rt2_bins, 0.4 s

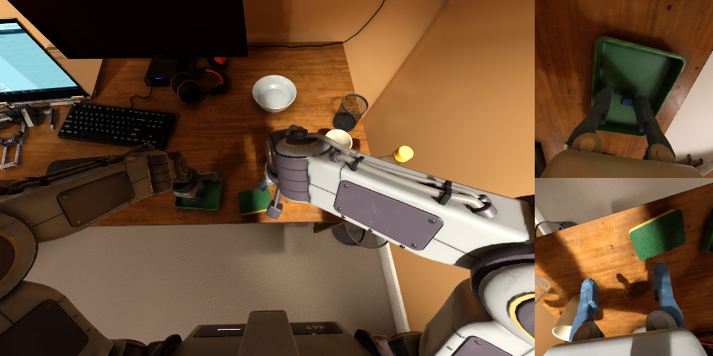R 366 -38 875, 0 0 -100, 0 100 0, 72. L 385 203 776, 0 0 -100, -99 13 0, 27. Base. Camera 216 -1 1312, 36 -1 -93, -2 -100 0

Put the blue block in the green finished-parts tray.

0 128 128 128 128 128 128 0 128 129 162 128 128 128 114 128 128 128
